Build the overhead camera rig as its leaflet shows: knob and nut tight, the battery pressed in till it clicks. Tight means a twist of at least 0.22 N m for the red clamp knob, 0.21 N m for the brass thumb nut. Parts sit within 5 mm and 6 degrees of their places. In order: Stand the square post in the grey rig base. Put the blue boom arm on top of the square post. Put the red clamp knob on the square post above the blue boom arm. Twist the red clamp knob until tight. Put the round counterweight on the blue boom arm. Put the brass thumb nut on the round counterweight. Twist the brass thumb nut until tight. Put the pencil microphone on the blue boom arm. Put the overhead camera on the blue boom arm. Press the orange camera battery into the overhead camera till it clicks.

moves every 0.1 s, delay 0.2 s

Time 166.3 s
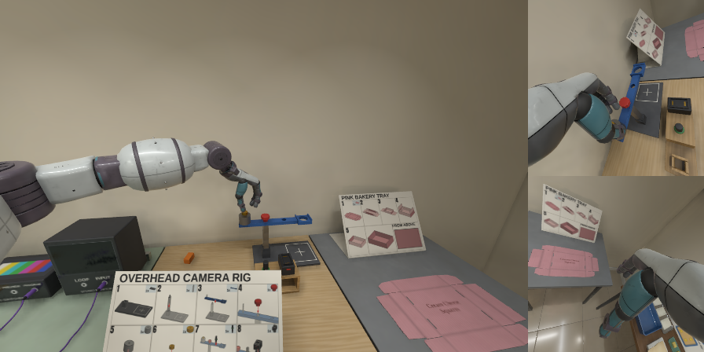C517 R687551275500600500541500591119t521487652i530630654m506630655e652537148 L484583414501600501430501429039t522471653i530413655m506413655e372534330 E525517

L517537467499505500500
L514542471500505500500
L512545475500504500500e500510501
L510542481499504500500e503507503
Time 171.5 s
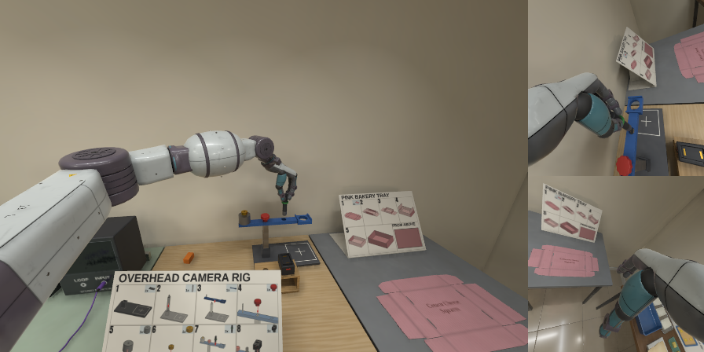C517 R687551275500600500541500591119t521487652i530630654m506630655e652537148 L522580429502600499421501439009t522457652i530429654m505425654e408531347 E525517

L500501500
hold
hold
hold
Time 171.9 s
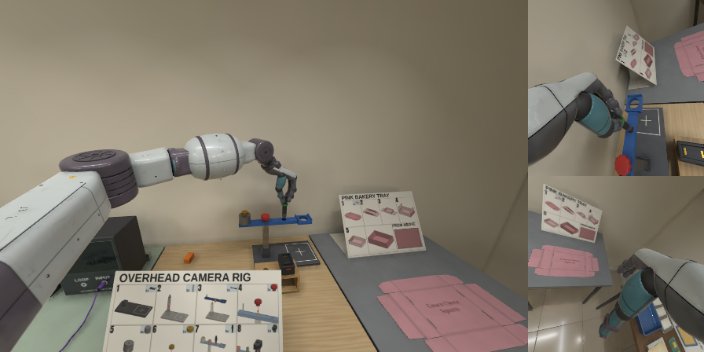C517 R687551275500600500541500591119t521487652i530630654m506630655e652537148 L522581429502600500421502439009t522457652i530429654m505425654e407531348 E525517

L498502499500501499500
L497505498
L498508498
L499508498500501499500
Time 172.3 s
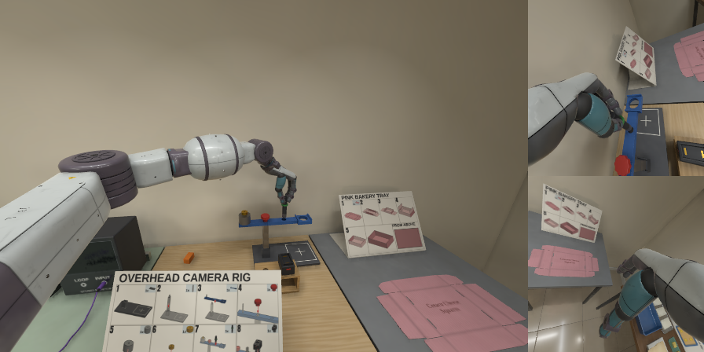C517 R687551275500600500541500591119t521487652i530630654m506630655e652537148 L521582429503600500420502440009t522457652i530429654m505425654e406532347 E525517

L500507499
L500506499
L500503500t500485495i500508497m501508496
L500501500
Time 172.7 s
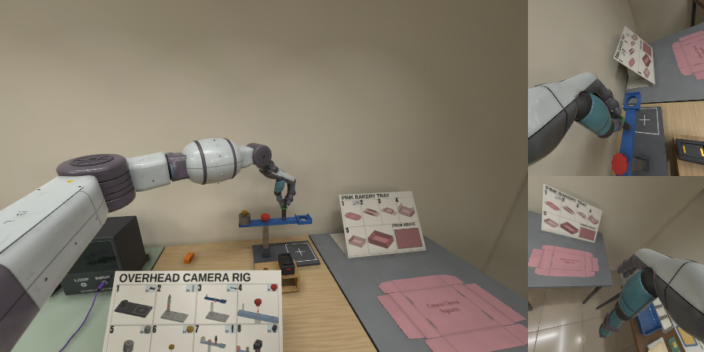C517 R687551275500600500541500591119t521487652i530630654m506630655e652537148 L521585428504600500420503440009t522457652i530429654m505425654e405534347 E525517

hold
hold
L500507500e500499500
L499515499
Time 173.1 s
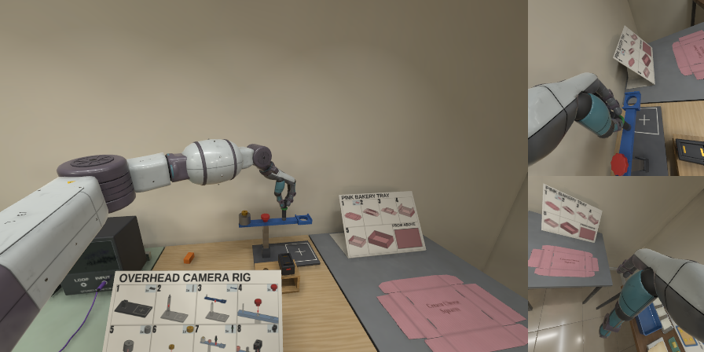C517 R687551275500600500541500591119t521487652i530630654m506630655e652537148 L521585428504600500420503440009t521457652i530430653m506425654e405534347 E525517

L500520499
L500521499
L501520499
L501517500
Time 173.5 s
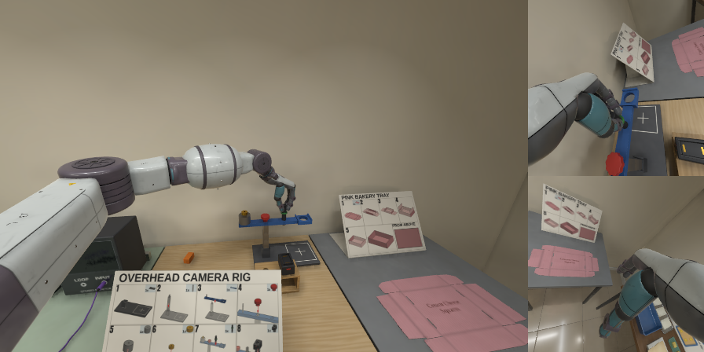C517 R687551275500600500541500591119t521487652i530630654m506630655e652537148 L521593428504600500420503440009t521457652i530430653m506425654e405537347 E525517

L501513500
L501510500
L500506500
L500502500
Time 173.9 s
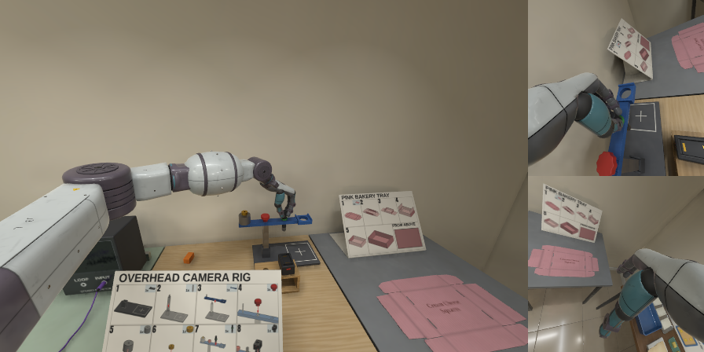C517 R687551275500600500541500591119t521487652i530630654m506630655e652537148 L522599428504600500420503440009t521457652i530430653m506426654e405540348 E525517

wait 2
Lt500489497i499505499m501506498
L499501501t500496499i500502499m500502499
Lt500501500i500500499m500499500e501495500
L498501500i500499500
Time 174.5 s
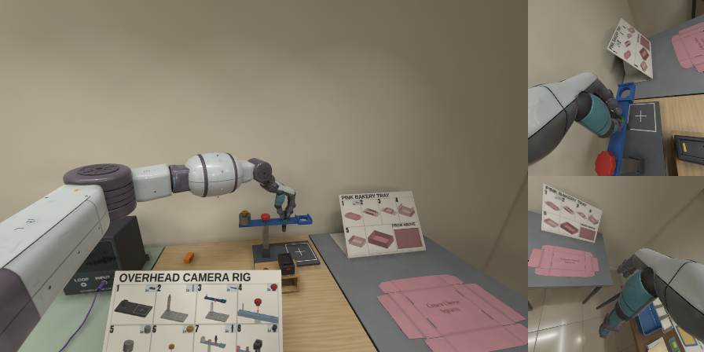C517 R687551275500600500541500591119t521487652i530630654m506630655e652537148 L522599428504600500420503440009t521457652i530429654m506425654e405540348 E525517

Lt500501500i500499500m500499500
L499500501i500499500m500499500
L499492501t500503500i500497500m500497500
L499483500500499500500t500502500m500499500
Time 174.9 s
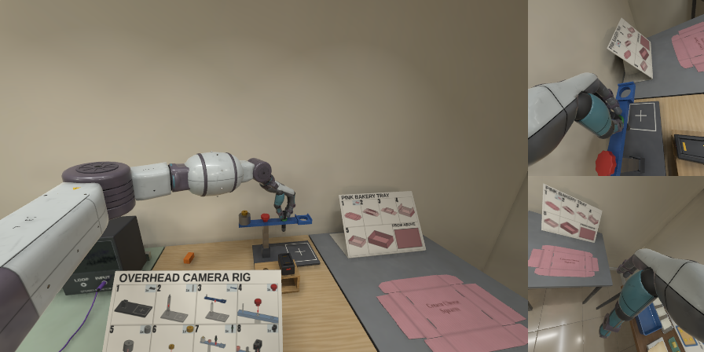C517 R687551275500600500541500591119t521487652i530630654m506630655e652537148 L521599428504600500420503440013t521459653i530428653m506423654e405538348 E525517

L500473499500497500500t500505500i500494501m500496500
L500468497500494500500t500508500i500491501m500493500
L499471486500489501500t500511500i500488500m500490500
L497479475500484501500t500512500i499487500m500489500e486478492
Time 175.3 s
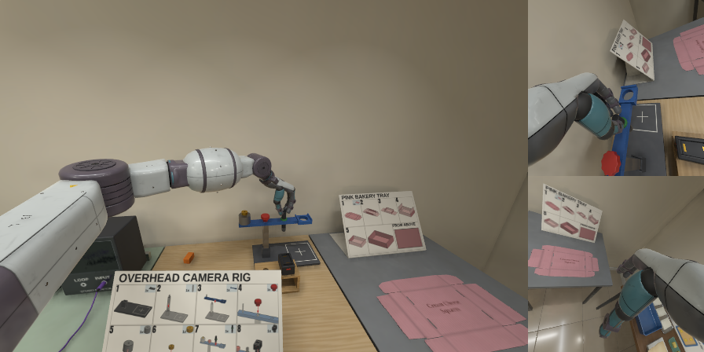C517 R687551275500600500541500591119t521487652i530630654m506630655e652537148 L521591428504600500422503438021t521463653i530423654m506420654e404534347 E525517

L496490468500482501500t500512500i499487500m500488500e484480490
L496499465500481501500t500512501i500488501m500488501e487486492
L495510466499481501500t500512500i500489500m500489500e490492494
L497513470499481501500t500511500i500489500m500489500e496494497
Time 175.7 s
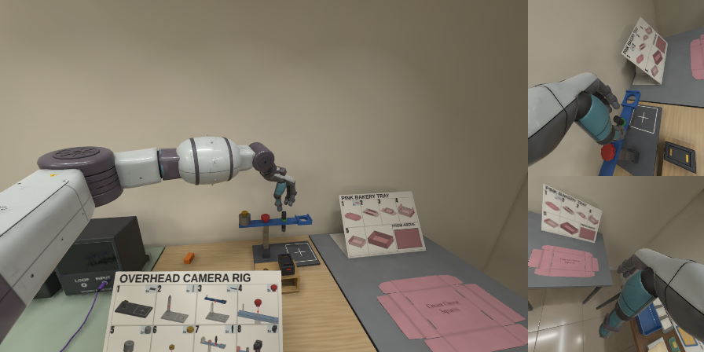C517 R687551275500600500541500591119t521487652i530630654m506630655e652537148 L520584417503600501438503421050t521477653i530407654m506406654e398528344 E525517

L497518472499481501500t500511500i500489500m500489500e499497499
L497522474499481501500t500510500i500490500m500490500e505500502
L498525475499481501500m500494500e508503504
L499526476499481502500e512504506
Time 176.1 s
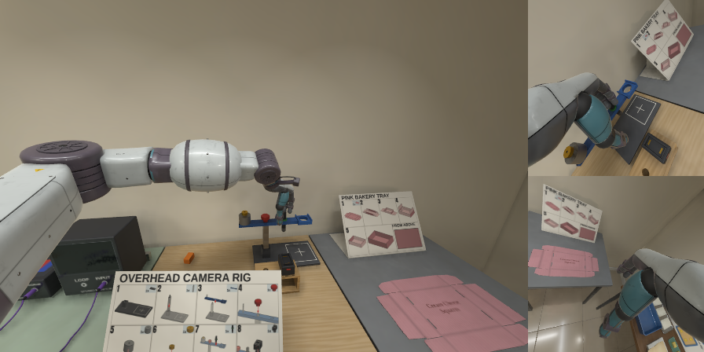C517 R687551275500600500541500591119t521487652i530630654m506630655e652537148 L518590404503600501464502407079t521491653i530393655m505392654e397526342 E525517

L499529479499481502500e515503507
L499531481499481501500e518505508
L499532484499483501500e516508508
L499530487499486502500e518508508
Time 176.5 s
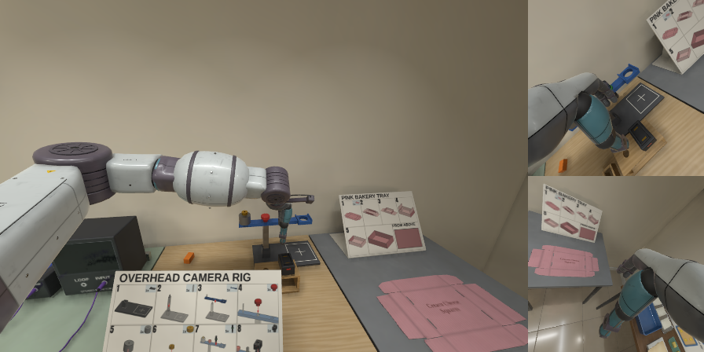C517 R687551275500600500541500591119t521487652i530630654m506630655e652537148 L517601395502600501492501400087t521496653i530388654m505388654e402528345 E525517

L499522492499490501500
L500516494499493501500
L499509497
L500504500
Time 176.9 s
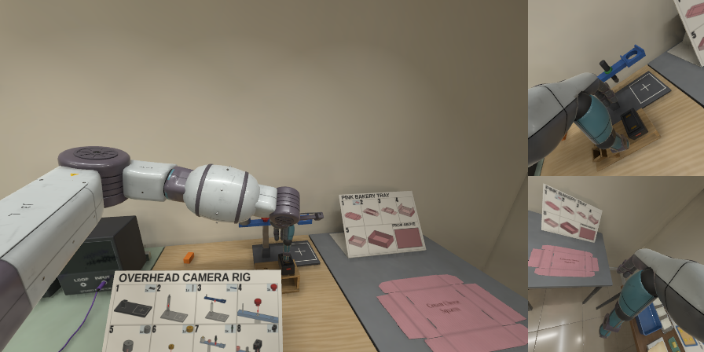C517 R687551275500600500541500591119t521487652i530630654m506630655e651536148 L516612389501600500511500401087t521496653i530388654m505388654e407531347 E525517

L499502501
L500501500500500500500
hold
hold
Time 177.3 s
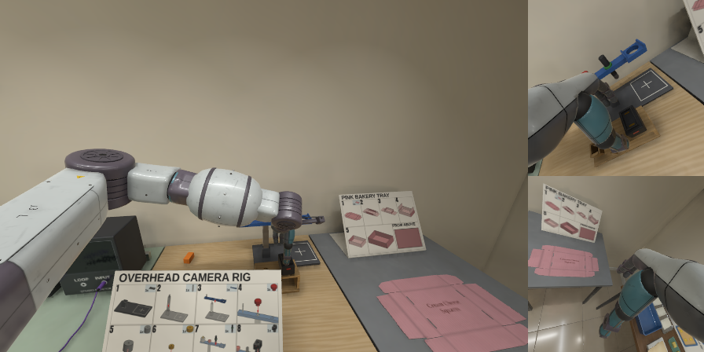C517 R687551275500600500541500591119t521487652i530630654m506630655e652537148 L516614389500600500513500401087t521496653i530388654m505388654e407532348 E525517

L506508503
L511516505500499500500
L512524506
L510526505t500497500i500502500m500502500e514509505
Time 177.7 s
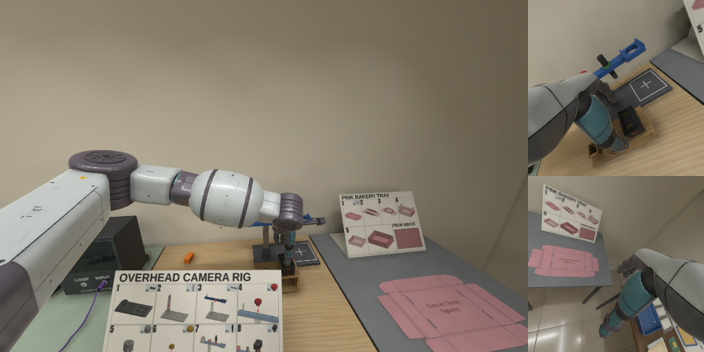C517 R687550275500600500541500591119t521487652i530630654m506630655e652536148 L518617390500600500513500401087t521496653i530388654m505388654e411533349 E525517

L506525502t500493500i500506500m500505500
L503519500t500490500i500509500m500509500
L500512499t500489500i500510500m500510500
L500503500t500489500i500511500m500511500
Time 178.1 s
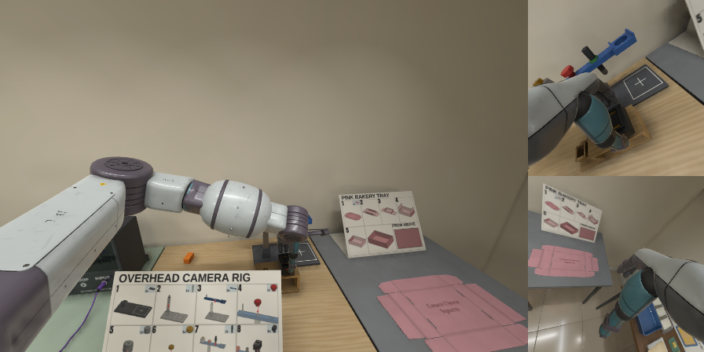C517 R687551275500600500541500591119t521487652i530630654m506630655e651537148 L521628391500600500514500401076t521490653i530394654m506393654e415538351 E525517

Lt500501500i500505500m500505500
Lt500497500i500502500m500501500
L500500500t501486499i500507499m500502499
L499500500t502474497i500513499m500505499
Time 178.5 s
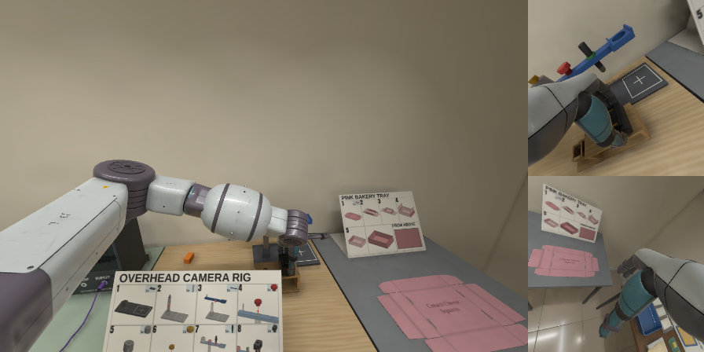C517 R687551275500600500541500591119t521487652i530630654m506630655e652537148 L521629391500600500514500401068t521488653i530400655m506399655e415539351 E525517

Lt502473496i500516498m500507498
Lt502473496i500518498m500510498
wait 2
L500490501
L500480502
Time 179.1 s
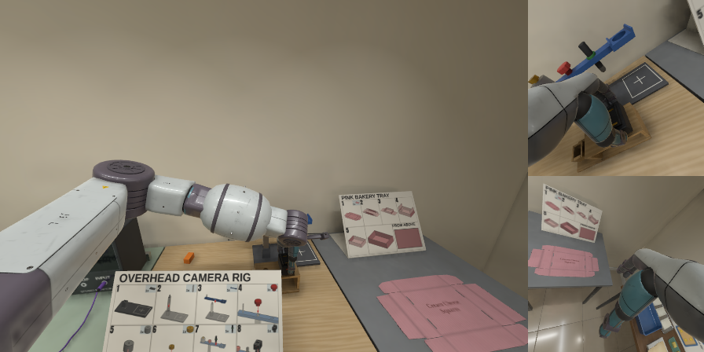C517 R687551275500600500541500591119t521487652i530630654m506630655e652537148 L521629391500600500514500401064t521484653i530400655m505399654e415539351 E525517

L500471501e497484497
Re501502501 L499466500e498481498
L500460500e494481496
L499459500e495483496
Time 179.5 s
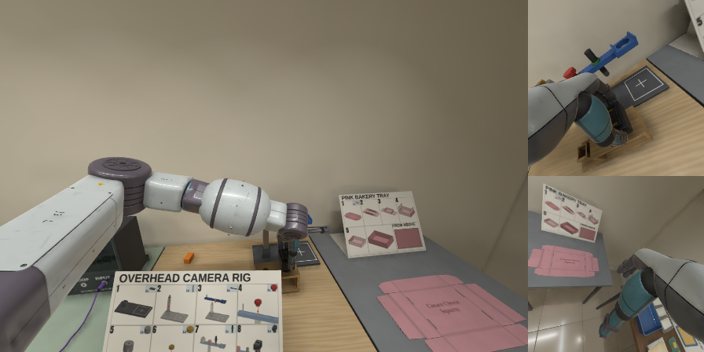C517 R687552276500600500541500591119t521487652i530630654m506630655e652538148 L521621392501600500514500401064t521484653i530400655m505399654e414534350 E525517

L504451507e499477495
L507453511500501500500e504480497
L511455516e507482498
L514456523e512482499
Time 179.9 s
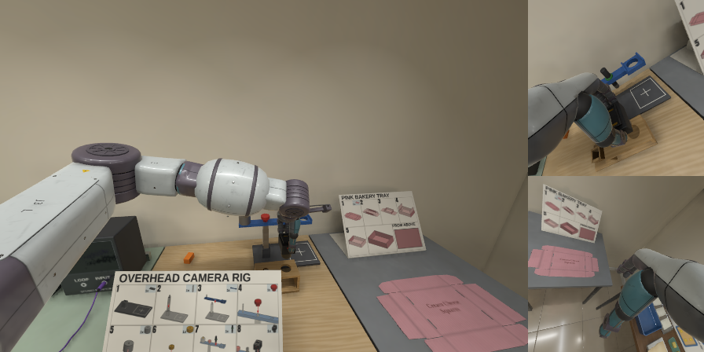C517 R687551275500600500541500591119t521487652i530630654m506630655e652537148 L522601394501600500513500401064t522484653i530400655m505399654e413525348 E525517

L519463530501500499500e520488502
L523469536501501499500e525490503
L526479540e531496505
L527486543501501499500e536499506
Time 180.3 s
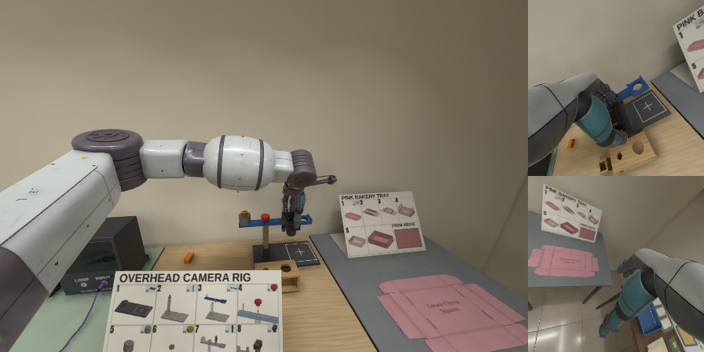C517 R687551275500600500541500591119t521487652i530630654m506630655e652537148 L529584405502600500512500401064t522484653i530400655m505399654e421519349 E525517

L526496544e536505506
L523505542e534508505
L518511534502500499500e526511504
L512511525e518510503
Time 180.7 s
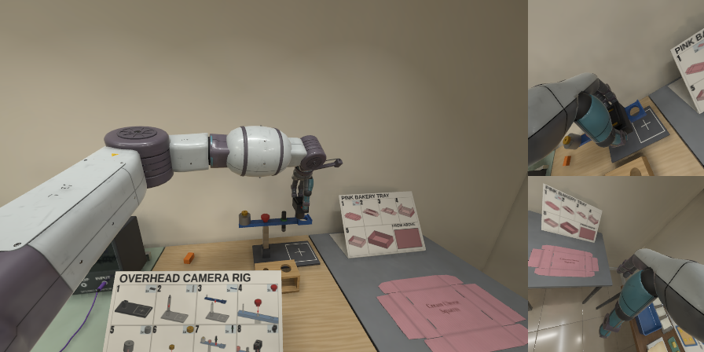C517 R687551275500600500541500591119t521487652i530630654m506630655e652537148 L540580423502600499511499401064t522484653i530400655m505399654e436520351 E525517

L505514513e509510503
L501510505e502506502
L500506500e499502501
L499506499e498502501
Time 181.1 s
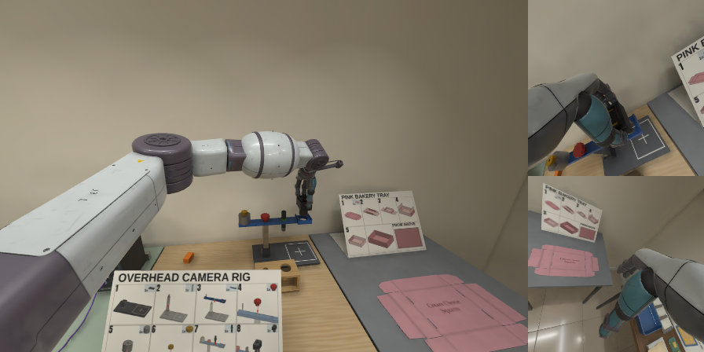C517 R687551275500600500541500591119t521487652i530630654m506630655e652537148 L544585432502600501511500401064t522484653i530400655m505399654e442524352 E525517

Le498499500
L500500500
hold
hold
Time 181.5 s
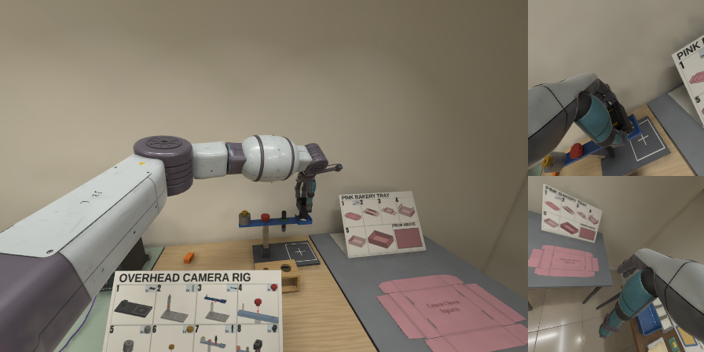C517 R687551275500600500541500591119t521487652i530630654m506630655e652537148 L544587432503600501511501401064t522484653i530400655m505399654e442525352 E525517

L500502499500501499500
L500505499
L500506499
L500506500
L500506500
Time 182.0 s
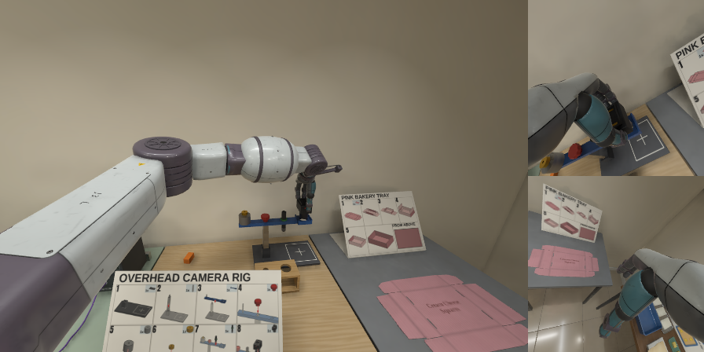C517 R687551275500600500541500591119t521487652i530630654m506630655e652537148 L544588432504600501510501401064t522484653i530400655m505399654e441526352 E525517

L500505500
hold
L500500500
hold
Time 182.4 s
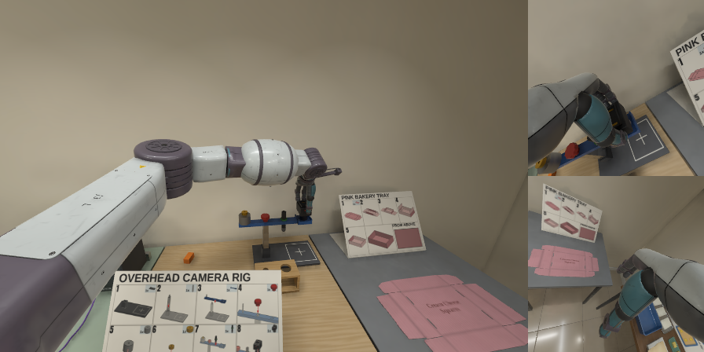C517 R687551275500600500541500591119t521487652i530630654m506630655e652537148 L544590432504600501510501401064t522484653i530400655m505399654e441527352 E525517

hold
L500506501
L500513503
L501516503499499500500
L501514503e505504501
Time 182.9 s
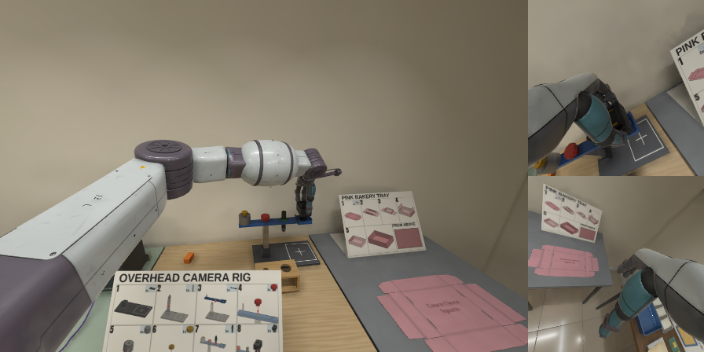C517 R687551275500600500541500591119t521487652i530630654m506630655e652537148 L544592432504600501510501401064t522484653i530400655m505399654e441529353 E525517

L501512502500499501500
L501508502501499501500
L501504501
Lt500473496i499518498m501509499
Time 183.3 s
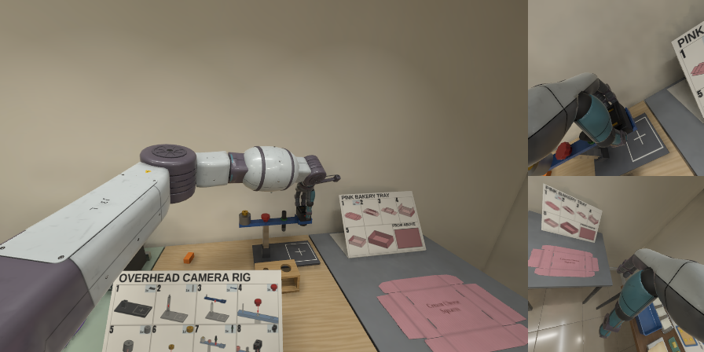C517 R687551275500600500541500591119t521487652i530630654m506630655e652537148 L545598433503600500512500401064t522484653i530400655m505400654e444530353 E525517

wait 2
Lt500486499i500509499m500505499
L499502501t501500500i501500500m499500500
Lt500501500i500499500
L500501501m500499500
L500501500t499500500i500499500m500499500
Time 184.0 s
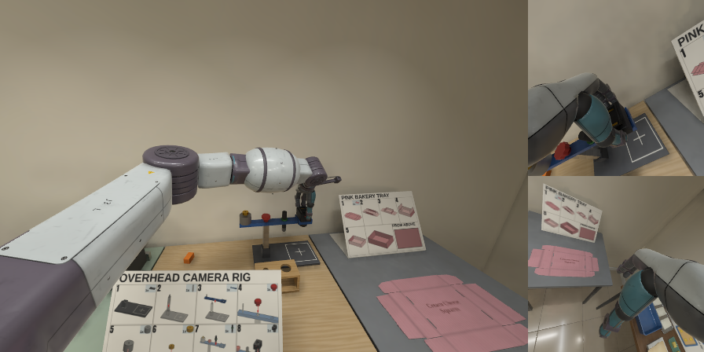C517 R687551275500600500541500591119t521487652i530630654m506630655e652537148 L545598434503600501512501401068t522487653i530399655m505399654e444530353 E525517

L500499500t500501500i500499500m500498500
L500491500t500504500i500495500m500495500
L500480500t500499500i499501500m501502500
L499472500500498500500t500499500i500506500m501507500
L495469499500497500500t500499500i500511500m500511500e499483497
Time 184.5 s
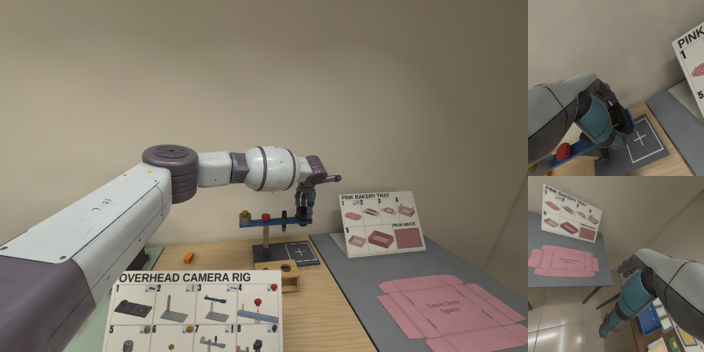C517 R687551275500600500541500591119t521487652i530630654m506630655e652537148 L545594433503600501512501401073t521489653i530396655m505396654e443529353 E525517

L485466498500495500500t500498500i500500499m499500500e491481496
L472465497500492500500t500487499i500504499m500501499e481480495
L459471495499489500500t500499500i500502500m500502500e472485495
L451477494499489501500t500498500i500505500e466487494
